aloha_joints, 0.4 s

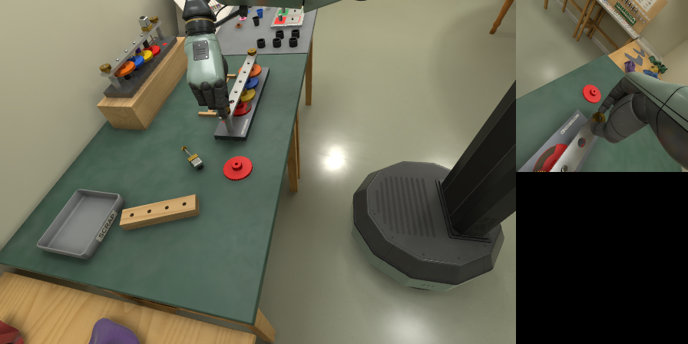R joints -6 46 52 38 -99 -90, 696 185 917, 1 1 -100, -19 98 1, 10, tips 21 36 148, 21 76 150, 9 54 76, -14 52 67. Torso joints 680. Base. Camera 450 665 1310, 24 -58 -78, -97 -20 -15
[-0.100, 0.797, 0.907, 0.659, -1.726, -1.570, 0.09, 0.021, 0.036, 0.148, 0.021, 0.076, 0.150, 0.009, 0.054, 0.076, -0.014, 0.052, 0.067, 0.680, 0.000, 0.000, 0.000]

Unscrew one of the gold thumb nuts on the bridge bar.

[-0.101, 0.802, 0.898, 0.656, -1.727, -1.566, 0.08, 0.022, 0.035, 0.148, 0.021, 0.077, 0.150, 0.009, 0.054, 0.076, -0.014, 0.052, 0.067, 0.680, 0.000, 0.000, 0.000]
